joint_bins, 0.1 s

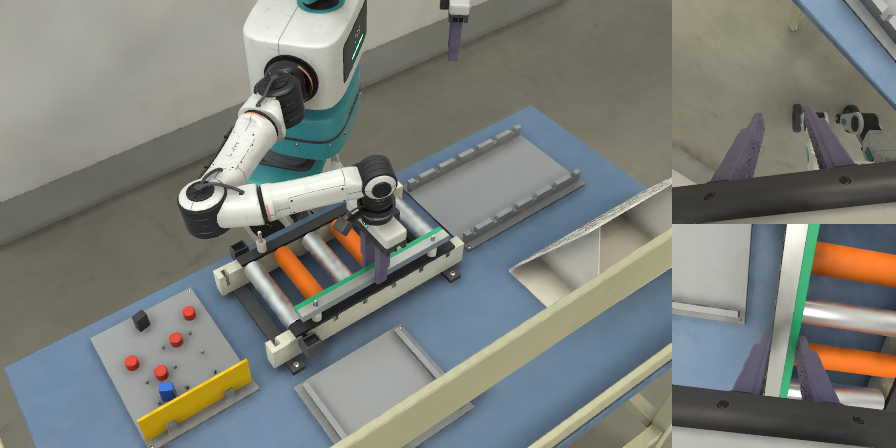R joints 96 100 -91 127 -87 95 -22, 292 -431 112, 0 0 -100, -76 65 0, 31. L joints 118 73 -106 130 -77 94 -115, 331 296 159, 0 0 -100, 16 -99 0, 52. Torso joints 381. Base. Camera 481 -1326 1248, -19 65 -74, 97 26 -2

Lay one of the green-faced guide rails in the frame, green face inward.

127 128 127 128 127 127 128 89 128 128 128 128 128 128 128 102 128 128 128 128
